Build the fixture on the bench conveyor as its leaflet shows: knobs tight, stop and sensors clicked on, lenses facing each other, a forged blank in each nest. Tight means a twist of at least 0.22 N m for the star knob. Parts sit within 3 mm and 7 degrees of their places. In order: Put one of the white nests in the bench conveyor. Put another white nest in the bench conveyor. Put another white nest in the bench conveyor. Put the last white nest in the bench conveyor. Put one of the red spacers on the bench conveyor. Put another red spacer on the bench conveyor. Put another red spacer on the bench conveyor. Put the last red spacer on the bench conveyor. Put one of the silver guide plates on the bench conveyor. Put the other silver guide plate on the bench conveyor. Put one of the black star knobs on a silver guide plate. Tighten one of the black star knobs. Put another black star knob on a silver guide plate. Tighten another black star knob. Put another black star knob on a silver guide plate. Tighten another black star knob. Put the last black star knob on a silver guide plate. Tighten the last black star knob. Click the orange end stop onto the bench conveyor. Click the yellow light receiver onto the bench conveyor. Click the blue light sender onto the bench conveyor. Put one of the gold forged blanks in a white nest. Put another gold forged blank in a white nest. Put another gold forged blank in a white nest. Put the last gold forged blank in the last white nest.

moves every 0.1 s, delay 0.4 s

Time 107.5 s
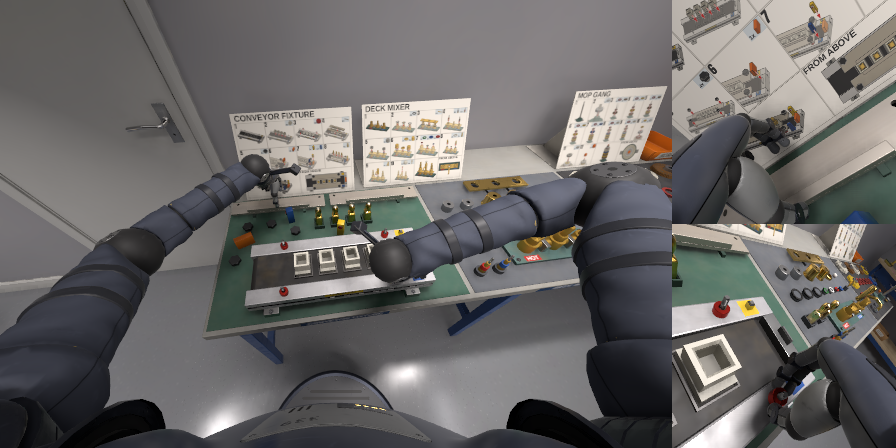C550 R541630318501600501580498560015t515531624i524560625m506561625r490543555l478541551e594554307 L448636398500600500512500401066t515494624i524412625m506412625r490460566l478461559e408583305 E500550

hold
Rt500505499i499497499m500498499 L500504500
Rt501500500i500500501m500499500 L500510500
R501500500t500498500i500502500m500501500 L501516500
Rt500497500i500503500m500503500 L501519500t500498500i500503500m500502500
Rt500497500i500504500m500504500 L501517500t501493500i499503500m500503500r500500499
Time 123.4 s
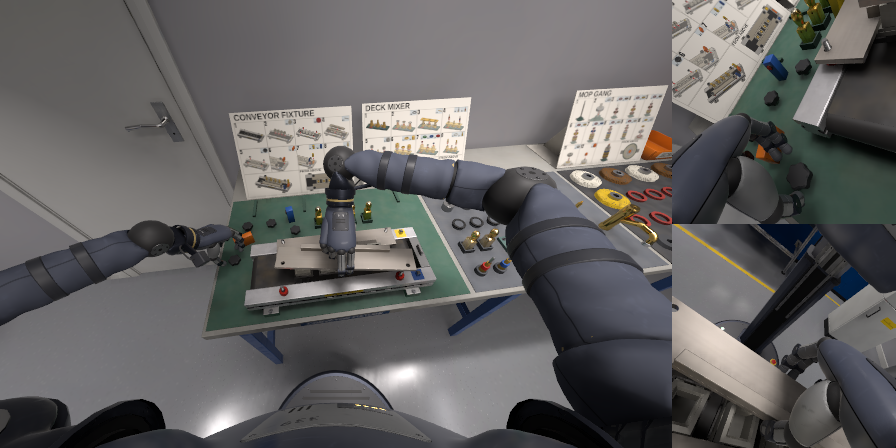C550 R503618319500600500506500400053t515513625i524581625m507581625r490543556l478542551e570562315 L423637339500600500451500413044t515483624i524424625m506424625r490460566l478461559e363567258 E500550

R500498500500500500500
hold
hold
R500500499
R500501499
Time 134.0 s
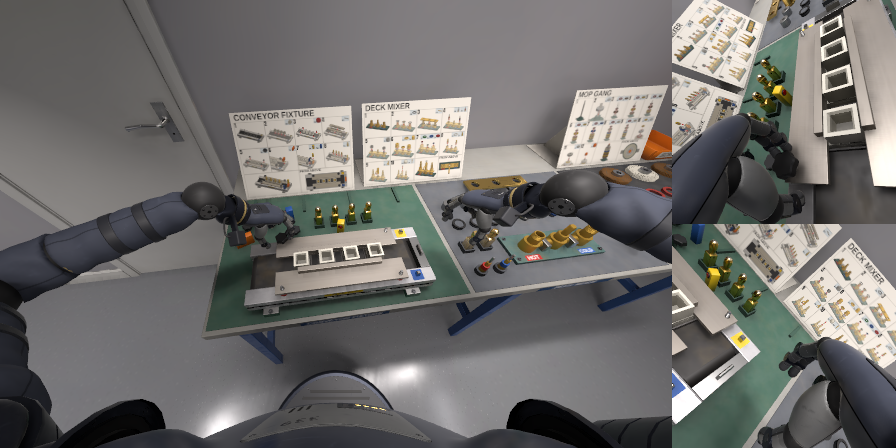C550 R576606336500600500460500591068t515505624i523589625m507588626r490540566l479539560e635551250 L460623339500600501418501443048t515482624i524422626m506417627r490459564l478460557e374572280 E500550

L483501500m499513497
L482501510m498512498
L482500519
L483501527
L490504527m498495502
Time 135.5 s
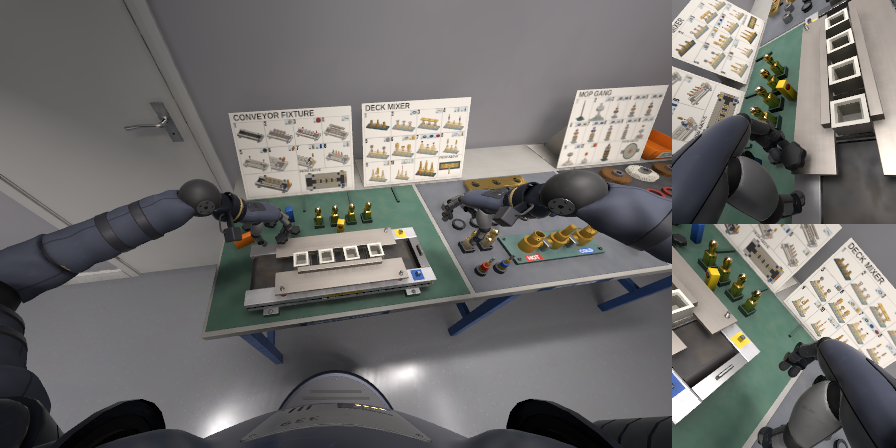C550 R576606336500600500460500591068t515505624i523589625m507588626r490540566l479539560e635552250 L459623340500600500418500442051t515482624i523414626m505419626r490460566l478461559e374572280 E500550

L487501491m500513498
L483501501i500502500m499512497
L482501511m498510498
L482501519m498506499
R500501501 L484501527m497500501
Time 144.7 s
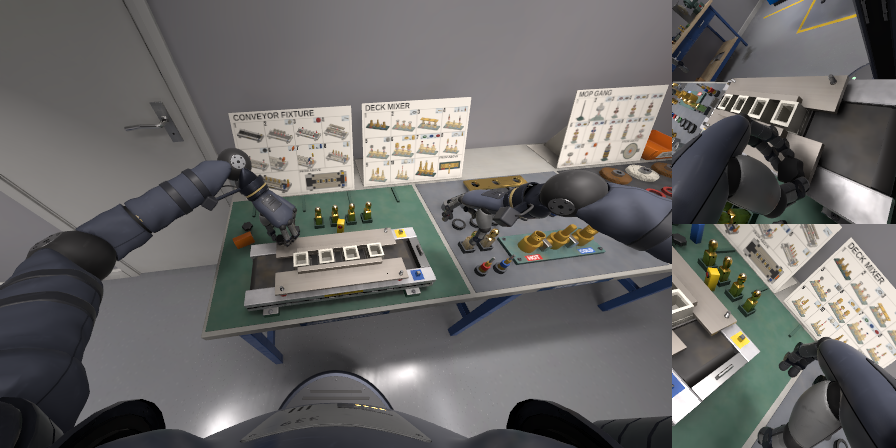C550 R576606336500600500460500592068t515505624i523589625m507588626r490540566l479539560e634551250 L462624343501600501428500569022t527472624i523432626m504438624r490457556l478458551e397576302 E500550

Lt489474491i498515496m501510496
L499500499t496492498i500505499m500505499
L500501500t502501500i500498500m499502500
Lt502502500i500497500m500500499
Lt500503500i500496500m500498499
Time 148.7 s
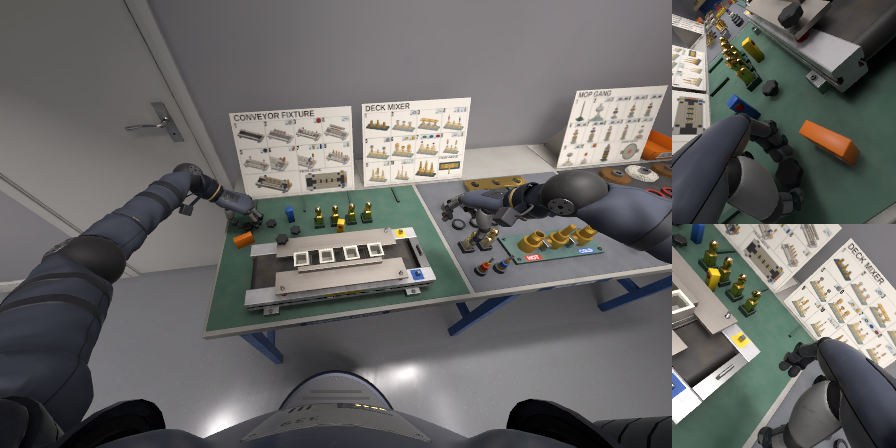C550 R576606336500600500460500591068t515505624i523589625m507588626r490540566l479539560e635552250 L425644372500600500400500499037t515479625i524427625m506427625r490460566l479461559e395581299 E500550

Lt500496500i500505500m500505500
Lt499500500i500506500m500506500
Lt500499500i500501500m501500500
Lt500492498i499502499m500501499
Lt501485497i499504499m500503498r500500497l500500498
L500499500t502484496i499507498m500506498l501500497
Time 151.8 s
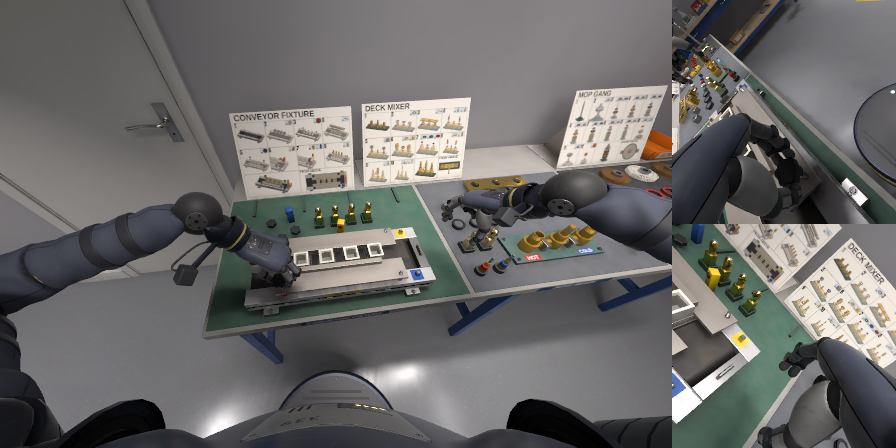C550 R576607336500600500460500591068t515505624i523589625m507588626r490540566l479539560e635552250 L466618308500600501401500514027t515474624i524433625m506432625r490458556l478459551e373572278 E500550

L498501501
L499503501499500500500
L500505500
L500507500
L500508500
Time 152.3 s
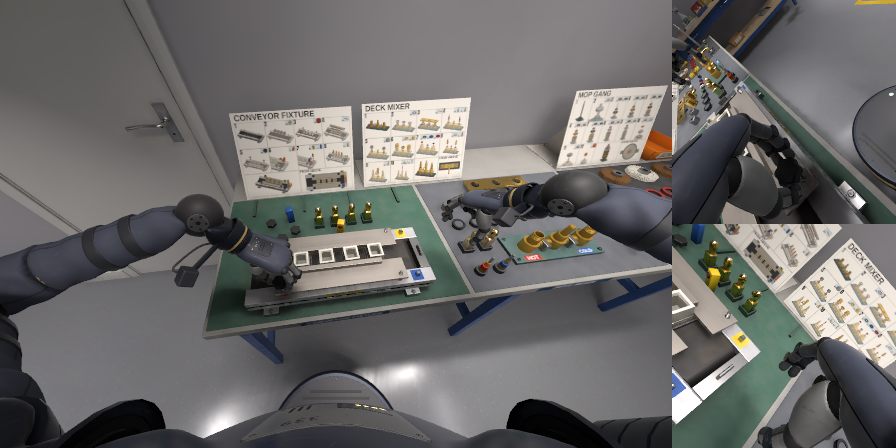C550 R576607336500600500460500591068t515505624i523589625m507588626r490540566l479539560e635552250 L466619308500600499401500514027t515474624i524433625m506432625r490458556l478459551e373573278 E500550

L500508500
L500506500500504500500
L500503500500523500500
L500501500500543500500
L500501500500552500500
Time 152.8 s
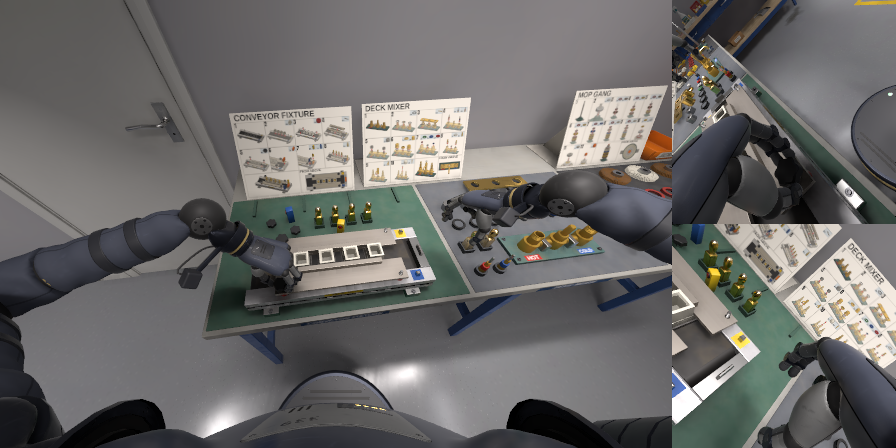C550 R576607336500600500460500592068t515505624i523589625m507588626r490540566l479539560e635552250 L466622308500600498401500514027t515474624i524433625m506432625r490458556l478459551e373574278 E500550

L500500500500550500500e531503536
L500500500500532500500
hold
hold
L499500499500500500500
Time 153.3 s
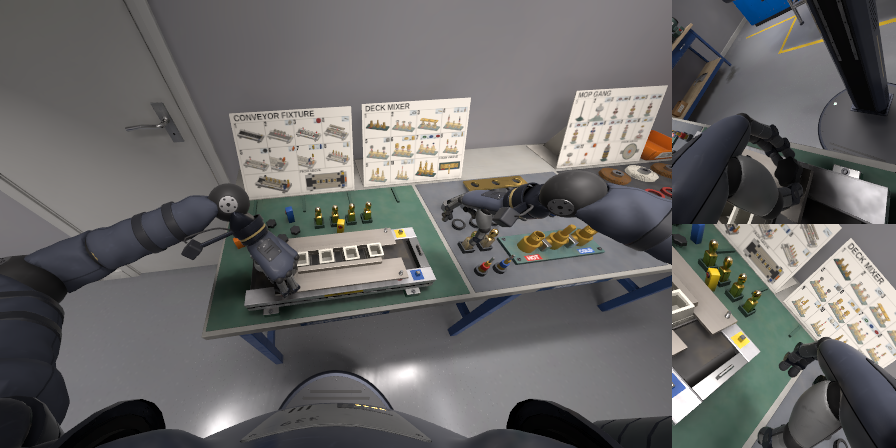C550 R576606336500600500460500592068t515505624i523589625m507588626r490540566l479539560e635551250 L466623308500600499439501580027t516474624i524432625m506432625r490458556l478459551e385577291 E500550

Lt501489498i499506499m500505499
Lt500496500i500502500m500502500
Lt500501500i500499500m500499500
Lt500502500i500498500m500498500
Lt501503500i500496500m500497500
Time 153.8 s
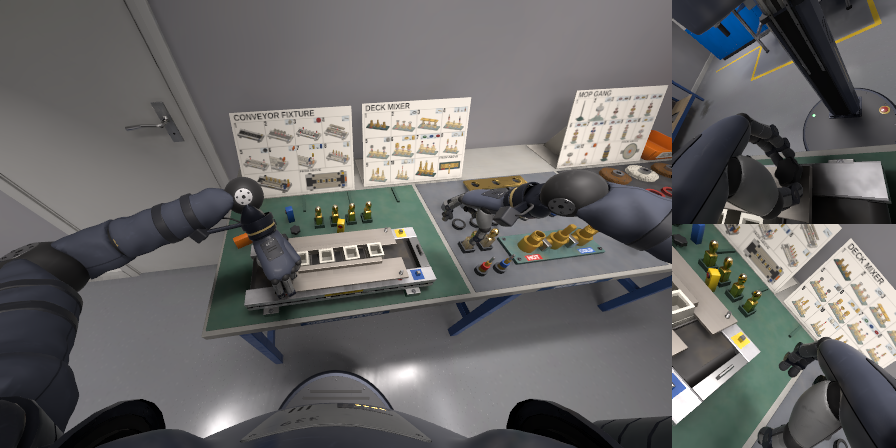C550 R576606336500600500460500591068t515505624i523589625m507588626r490540566l479539560e635552250 L466623308500600499443501582027t516474624i524432625m506432625r490458556l478459551e387577293 E500550

Lt501504500i500496500m500496500
Lt500506500i500494500m500494500r500500503l500501503
Lt499505500r500501504
Lr500500505l501502506
Lt499501500i499499500r500500504l500501503
L499500501r500500504l500500502
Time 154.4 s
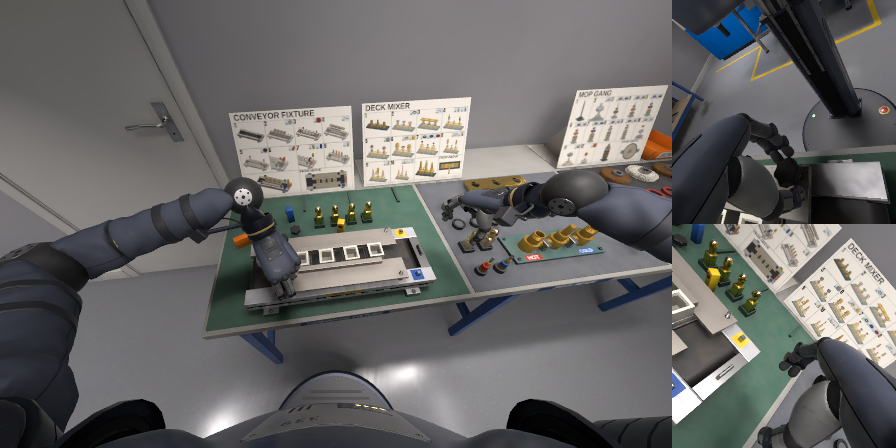C550 R576606336500600500460500592068t515505624i523589625m507588626r490540566l479539560e635552250 L466623308500600499443501582038t517480625i524427626m506427625r490458557l478459551e387577293 E500550

L496500505r500500502l500500502
L492500508r500500502
L486500504
L480500498r500501501l501500502
L478500499m500506499r500501501
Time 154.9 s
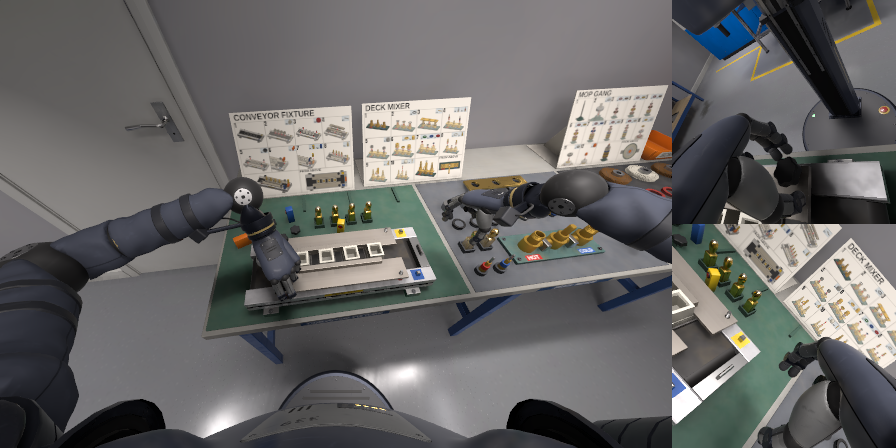C550 R576606336500600500460500592068t515505624i523589625m507588626r490540566l479539560e635552250 L465623309500600499443501582044t515483625i523424626m506424625r490458563l478460557e386577293 E500550

L481501505m500510499
L489501512m500511498r500501501
L498501516m500512498
L509500518m499511498
L517499518m498509498
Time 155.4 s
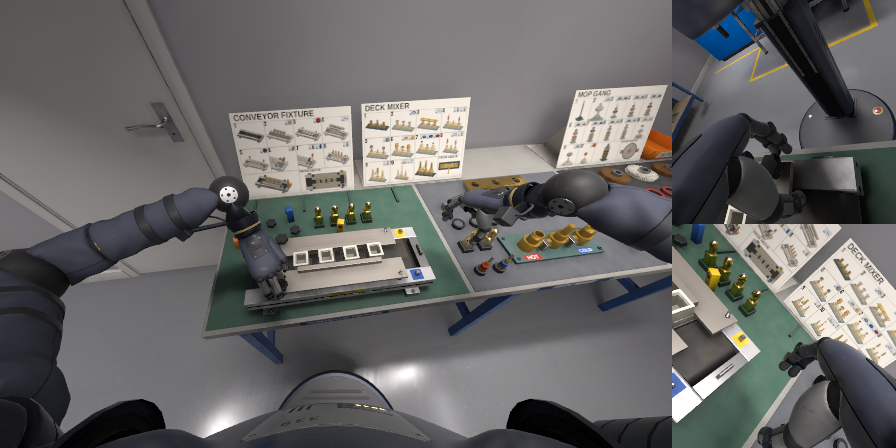C550 R577606336500600501460499591068t515505624i523589625m507588626r490540566l479539560e635552250 L456623311500600499443501582047t515483625i523423626m507418626r490459565l479461559e382575289 E500550

L524500517
L530502512501498500500m495500500
R504502501 L528505503m498493503
L522505494i500487502m498493503
L510504486i501483502m500494502e500500500
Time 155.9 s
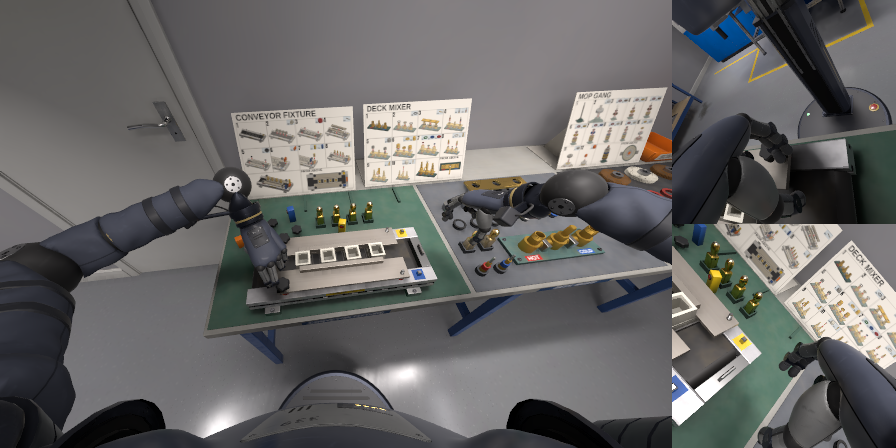C550 R577606336500600501460500592068t515505624i523589625m507588626r490540566l479539560e636552250 L461622318500600499444501583034t515483625i525432625m507435622r490460566l479461560e388576294 E500550

L500502482i502481502m501495501
R497498500 L490501482i502485501
R497499500 L483501482i502491500
L479501487i502499500
L478501491i501504500
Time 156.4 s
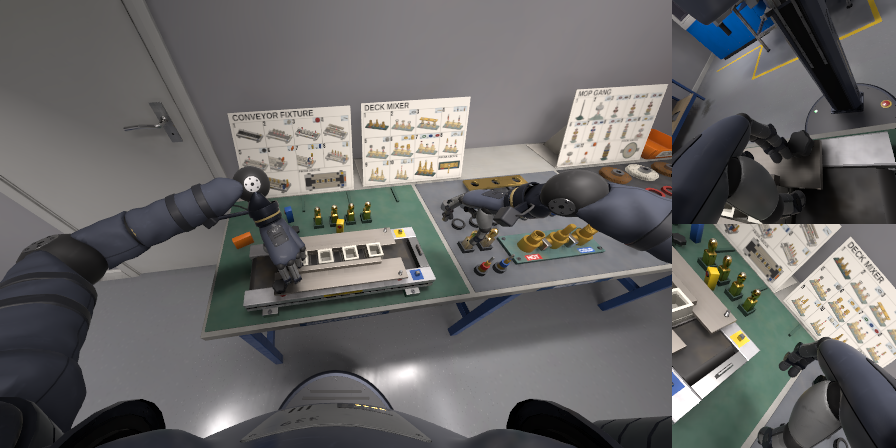C550 R576606336500600500460500591068t515505624i523589625m507588626r490540566l479539560e634551250 L467623315500600499442500582043t515483625i521423625m506425625r490460566l479461560e390577296 E500550

R500500500 L479501498i500508500m501507499
L482501505i499508500m500510498
R500500501 L489501512m500511498
L498501516m499512498
L509500517m499510498
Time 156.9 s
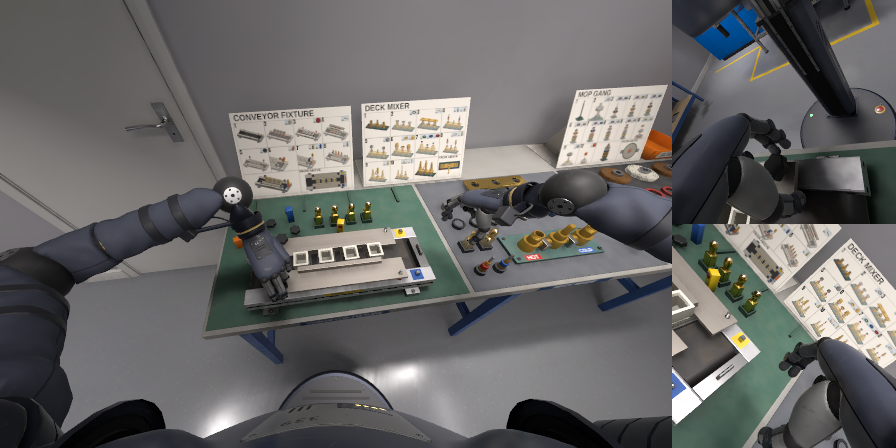C550 R576606336500600501460499591068t515505624i523589625m507588626r490540566l479539560e634552251 L458623309500600499443501582050t515483625i524419626m507416626r490460566l479461560e382576290 E500550

L517499518
L524500518
R504503502 L532501516m493506499
L531504506m496496502
L524504495i500487502m498495502
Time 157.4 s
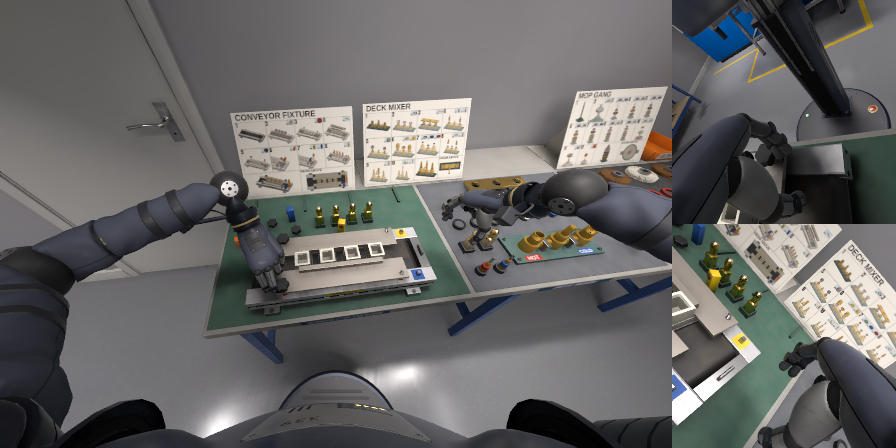C550 R577606337500600501460499591068t515505624i523589625m507588626r490540566l479539560e636552251 L457623315499600498445501583043t515483625i524425626m513424624r490460566l479461560e386576293 E500550

R499498498 L510503486i501483502m500494502
L499502482i501484501m501495501e493498495
L489501482i502488501
R498500500 L483501483
L480501488i502501500
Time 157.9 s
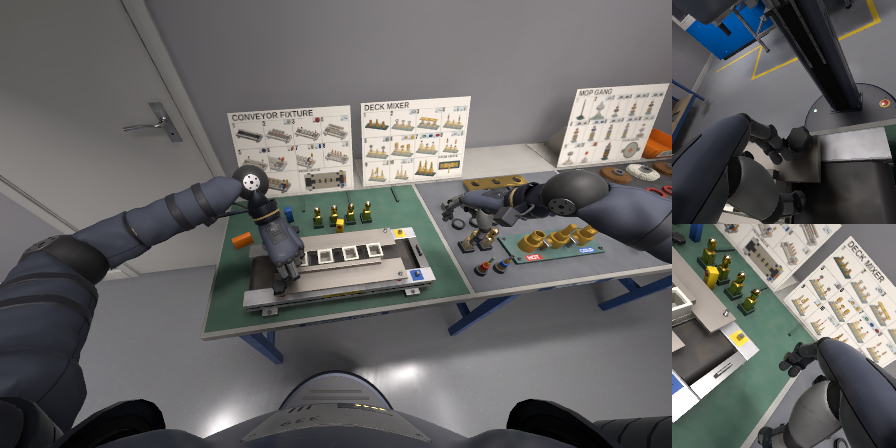C550 R576607336500600500460500592068t515505624i523589625m507588626r490540566l479539560e634551250 L467623317500600499443501582040t515482625i522428625m505427625r490460566l479461560e391578297 E500550

L478501492i501505500
L478501498i500507500m501507499
L482501505i499506500m501510499
R500500501 L490501512m500511499
L499501516m500511498
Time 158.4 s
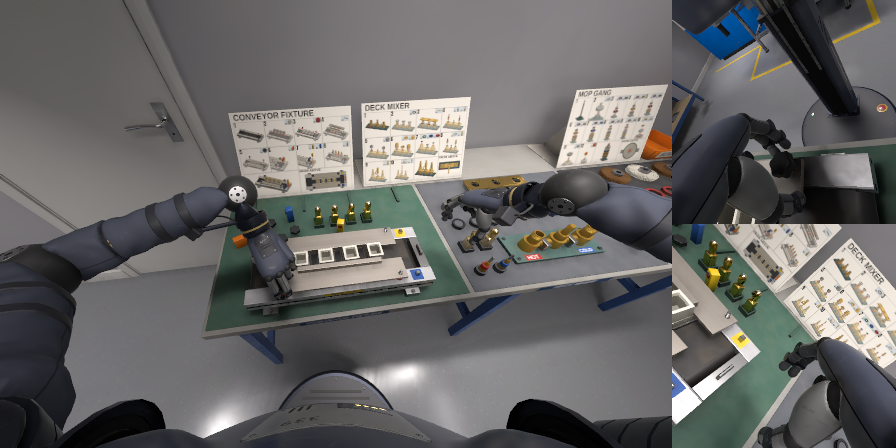C550 R576606336500600500460499592068t515505624i523589625m507588626r490540566l479539560e634552250 L460623310500600499443501582051t515483625i524417626m506416626r490460566l479461560e383576291 E500550

L509500517m499509498
L517499518m498508498
L524500517m495505499
R504502502 L531501514m494501501
R505503501 L529504504m497494503
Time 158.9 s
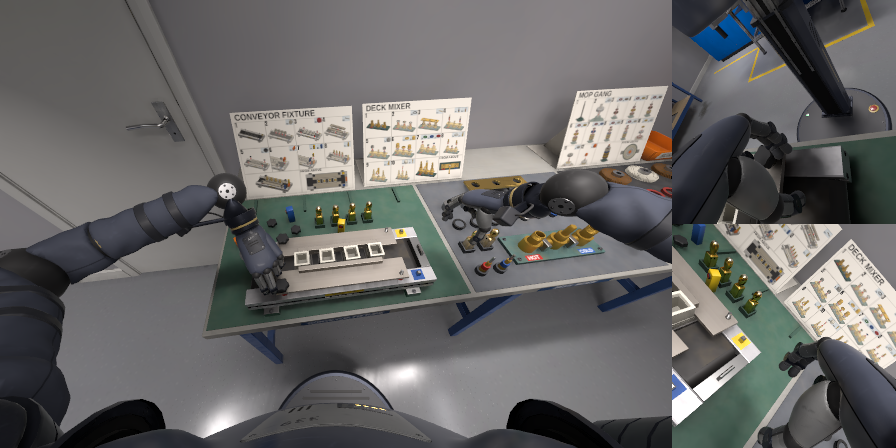C550 R577606336500600501460499591068t515505624i523589625m507588626r490540566l479539560e636552251 L457624315499600498444501583042t515483625i524424626m511426624r490460566l479461560e384576291 E500550

L523504495i500486502m499495502
R499499498 L511503486i501483502m500495501
L500502482i502483501m501496500
R497498500 L490501482i502487501m501497500e486496489
L484501483
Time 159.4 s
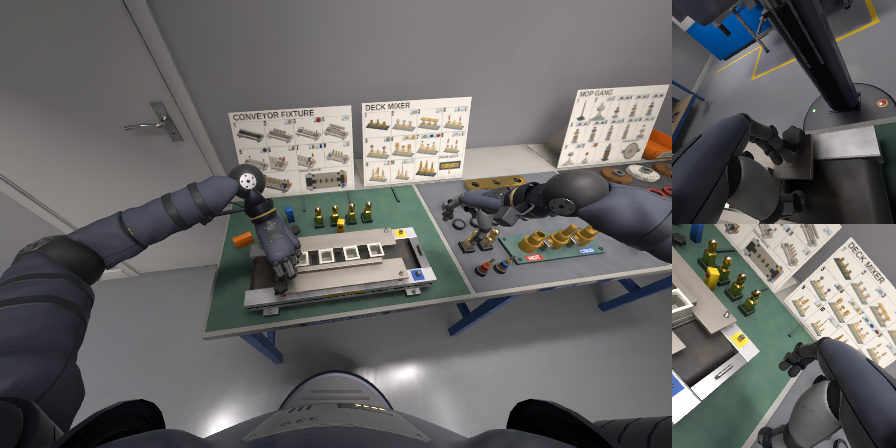C550 R576607336500600500460500592068t515505624i523589625m507588626r490540566l479539560e634551249 L466623318500600499443501582036t515483625i522434624m505428625r490460566l479461560e391577297 E500550

L489500490i502500500
Li501505500
Li500507500
R500500500 Li499507500m501505499
R500500499 L497501500
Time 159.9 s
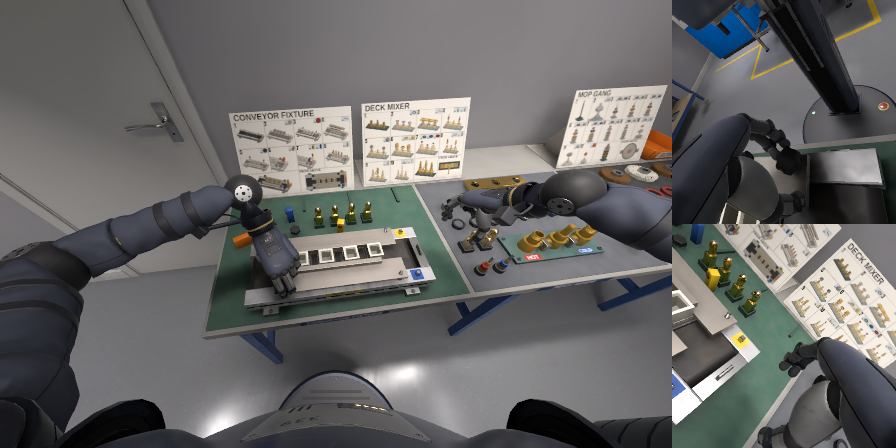C550 R576606336500600500460500592068t515505624i523589625m507588626r490540566l479539560e635552250 L464624311500600500443500582050t515483625i524416626m505420626r490460566l479461560e386577293 E500550

L489501498i499504499m501506499
L481501497i499504499m502506499
L478502501m502509499
L480502504m501512498
L487501500i500499501m499513498
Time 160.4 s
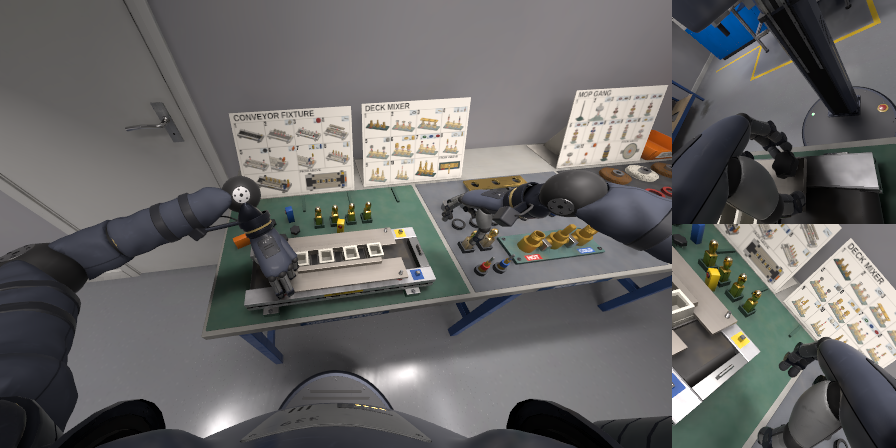C550 R576607336500600500460499591068t515505624i523589625m507588626r490540566l479539560e634552250 L462624310500600499443501582047t515483625i524422626m506419626r490460566l479461560e385577292 E500550

L496500492m499510498
L511500487m499499500
L523500489m499495501
L526500499m499494501
L521500510500497500500
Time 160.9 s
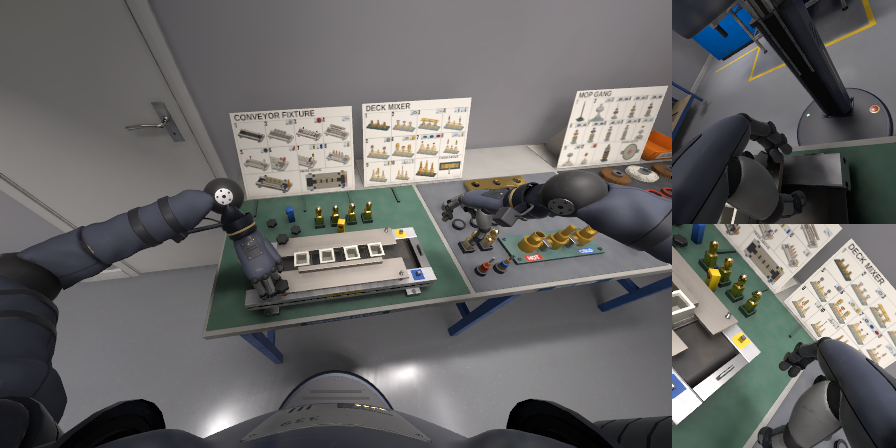C550 R576607336500600500460500592068t515505624i523589625m507588626r490540566l479539560e635552250 L456624307500600499443500582041t515483625i523423626m507430624r490460566l479461560e380575287 E500550

L512500510500480500500
L504500503500461500500e477494477
L499499498501453500500
L498499498501452499500
L499500499500451499500
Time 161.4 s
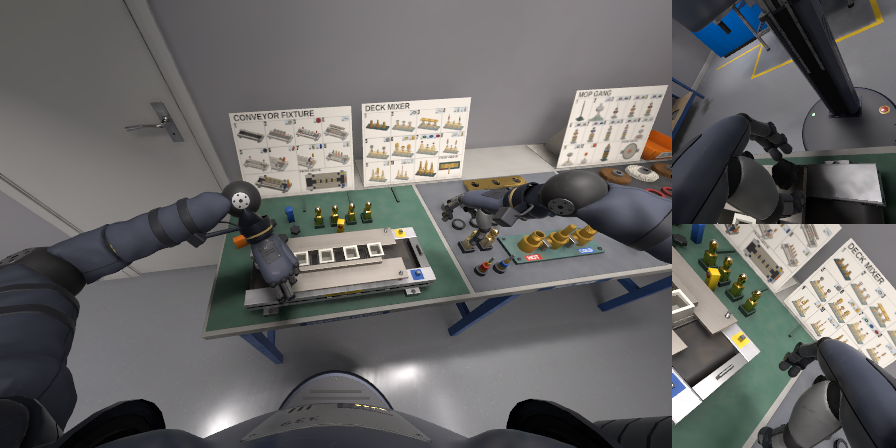C550 R576607336500600500460500592068t515505624i523589625m507588626r490540566l479539560e634552249 L465624308499600499433500574044t515483625i523423626m506424625r490460566l479461560e384578290 E500550

L500500500500451500500
L501500500501453500500e487502474
L500499499501456499500e496518476
L499499499501471499500
L500499500501489499500
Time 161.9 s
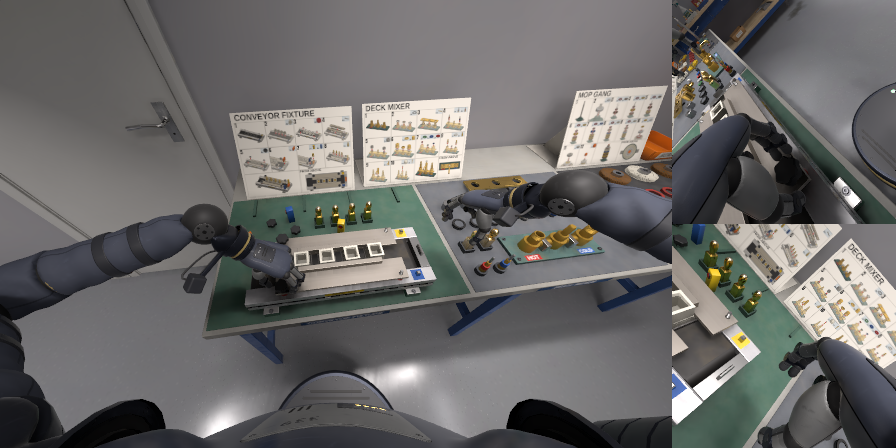C550 R576606336500600500460500591068t515505624i523589625m507588626r490540566l479539560e635552250 L466624308499600499400499493044t515483625i523423626m506424625r490460566l479461560e371574274 E500550

L500500501
hold
hold
hold
L499500499
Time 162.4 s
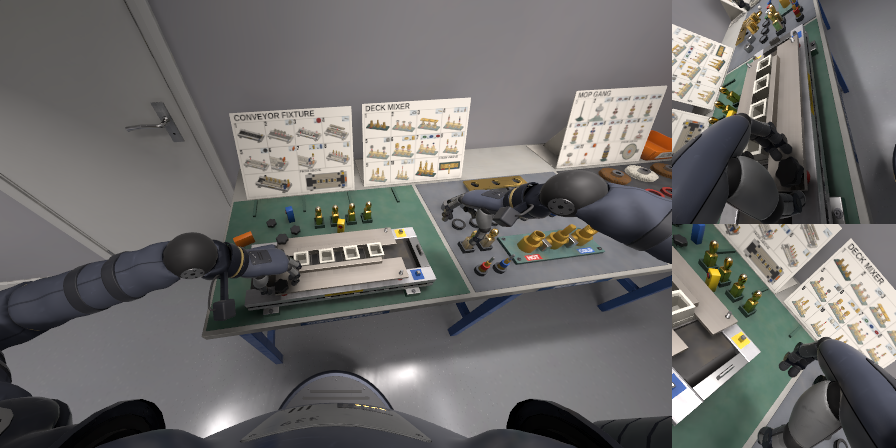C550 R576606336500600500460500591068t515505624i523589625m507588626r490540566l479539560e635552250 L466624309501600500413501452044t515483625i523423626m506424625r490460566l479461560e370578268 E500550

L499501499
hold
L500500499
hold
hold
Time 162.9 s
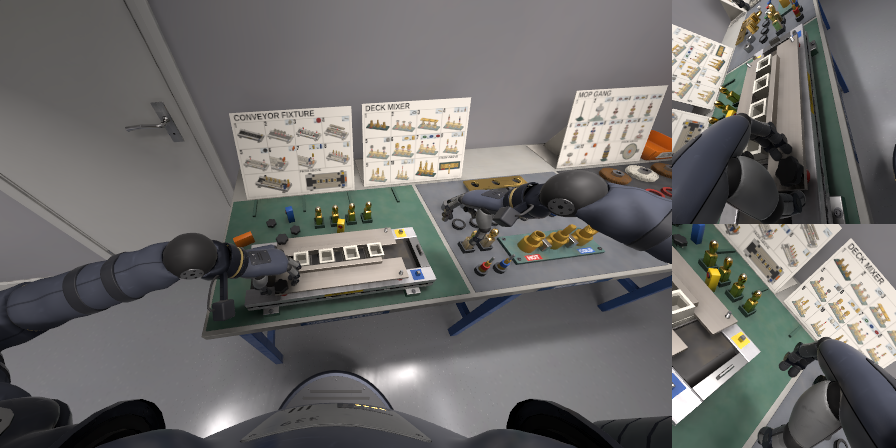C550 R576606336500600500460500591068t515505624i523589625m507588626r490540566l479539560e635552250 L465624308501600500412501452044t515483625i523423626m506424625r490460566l479461560e369578268 E500550

L501500500499500501500
Lt500495499i500506499m500504500
L501499500t500494499
Lt500495500i500506500m500505500
Lt500497500i500504500m500505500
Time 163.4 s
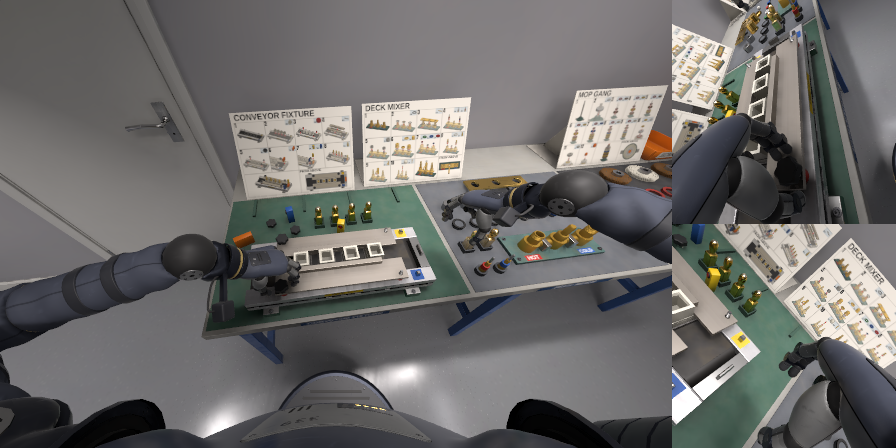C550 R576606336500600500460500592068t515505624i523589625m507588626r490540566l479539560e635552250 L466624308500600499412499452044t515482625i523424626m506424625r490460566l479461560e370579268 E500550

Lt500497500i500504500m500505500
Lt500497500i500505500m500505500
Lt500497500i501500500m500499500
L500500500t500489498i499505499m500505498r500500499l500500499
Lt502476493i498512497m500511496r500500497l500500497
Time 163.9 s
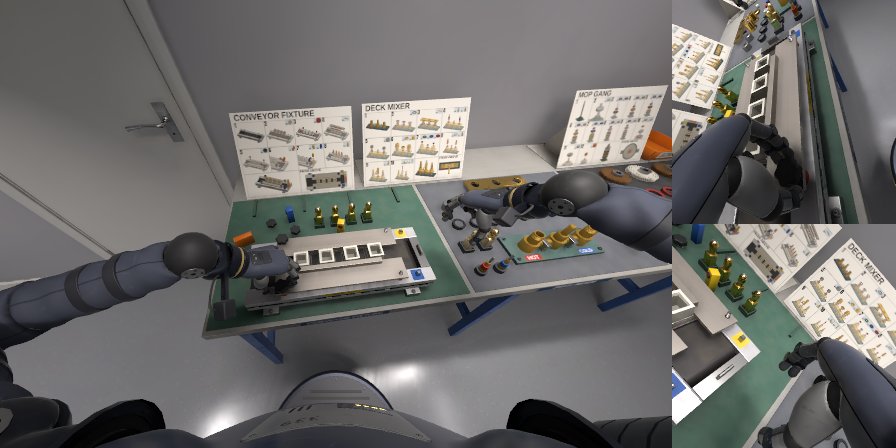C550 R576606336500600500460500592068t515505624i523589625m507588626r490540566l479539560e635552250 L466624308500600499412499452030t515476624i524431625m506431625r490460566l479461560e370579268 E500550

Lt503467487i498518494m499517493
L500500500500501500500r500500497l501500497
L500500500500508500500t503467487i498519494m499517493r500500497l501499498
L500500500500514500500i497518494r500500497l501499498
L500500500500516500500r500500497l500500498
L500500500500515500500
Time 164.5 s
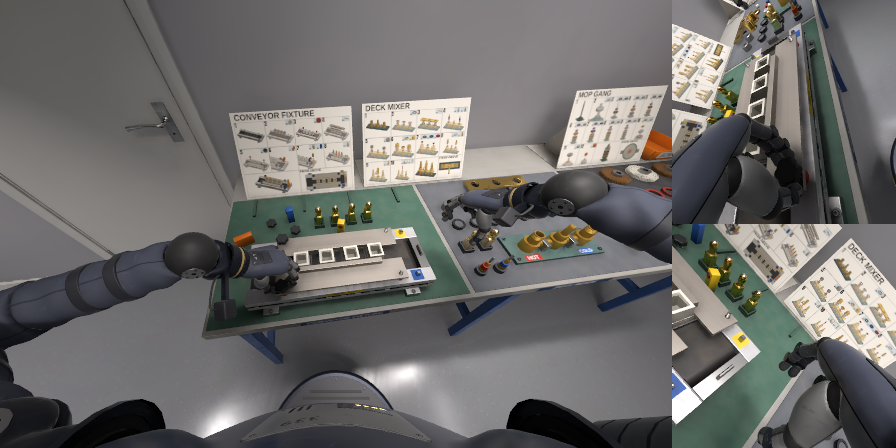C550 R576606336500600500460500592068t515505624i523589625m507588626r490540566l479539560e635552250 L466624308500600499412499452025t515473624i524433625m505433625r490460563l479461557e370579268 E500550

L500500500500513500500r500499497l500500498
L500500500500513500500
L500500500500513500500
L500500500500515500500m501516494r499499499l500499499
L500500500500525500500
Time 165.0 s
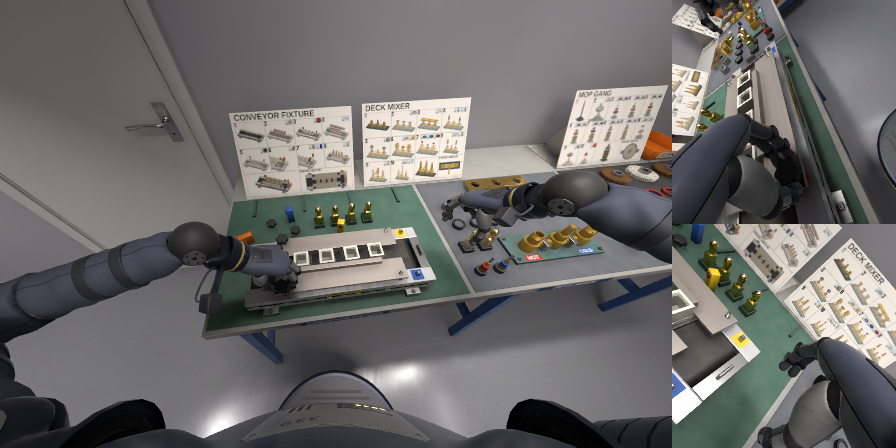C550 R576606336500600500460500592068t515505624i523589625m507588626r490540566l479539560e635552250 L466624308499600499403499477025t516473624i524433625m505433625r491460559l479460553e371578271 E500550

L500500500500533500500
L500500500500528500500r500499499l500499499
L500500499500519500500
L500500499500514500500
L500500499500513500500
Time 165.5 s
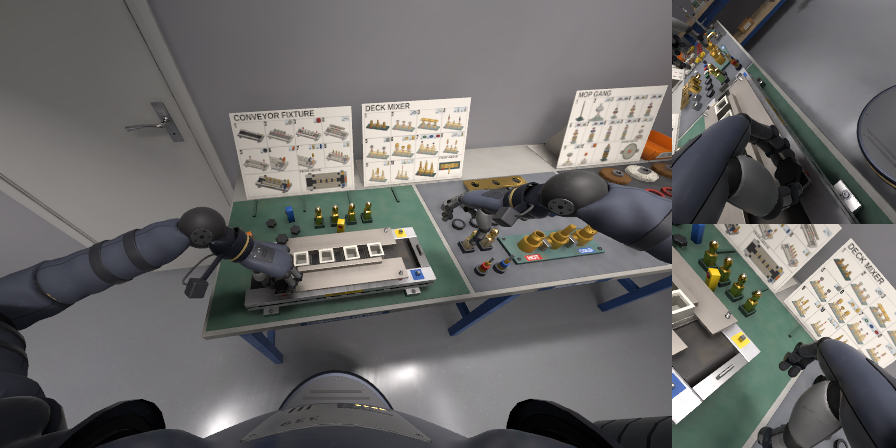C550 R576606336500600500460500592068t515505624i523589625m507588626r490540566l479539560e635552250 L466624308499600500403499523025t516473624i524433625m506433625r490458557l478459552e374579277 E500550

L500500499500513500500
L500500499500515500500
L500500499500525500500
L500500499500533501500
L500500500500528501500
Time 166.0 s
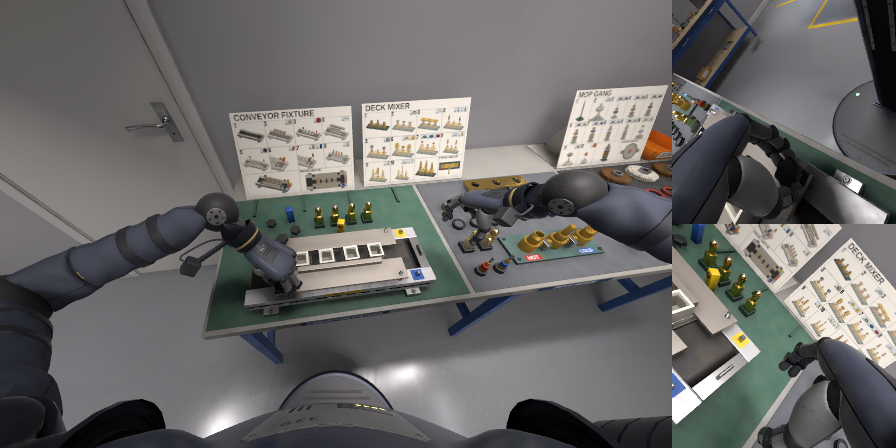C550 R576606336500600500460500592068t515505624i523589625m507588626r490540566l479539560e635552250 L466624308500600500413500549025t516473624i524433625m506433625r490458556l478458551e379581282 E500550

L500500499500519500500
L500500499500514500500
L500500499500514500500
L500500499500514500500t500466486r500499500
L499500499500515501500
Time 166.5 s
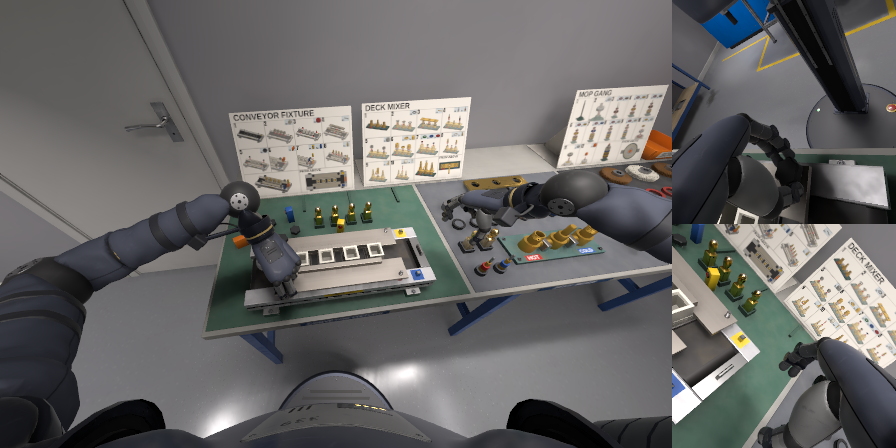C550 R576607336500600500460500592068t515505624i523589625m507588626r490540566l479539560e634552250 L466624308500600501443499582025t517474624i524433625m506434625r490458556l478458551e387582291 E500550

L499500499500524501500
L500500499500535500500e520486523
L500500499500540500500e520469529
L499500499500541501500e521461529
L499500500500540501500t496466486m500514494e522459526
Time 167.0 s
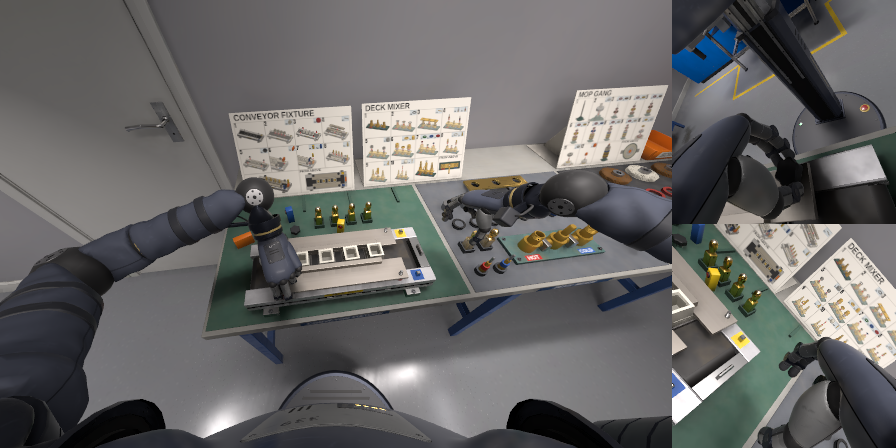C550 R576606336500600500460500592068t515505624i523589625m507588626r490540566l479539560e635552250 L466624308500600501477499597025t518474624i524433625m506434625r490457556l478458551e394583297 E500550

L498500500500537500500e524461522
L498500500500524500500t491467486i498519494
Le507490505
hold
R499499500 L498499501500501500500t488467486m500512495
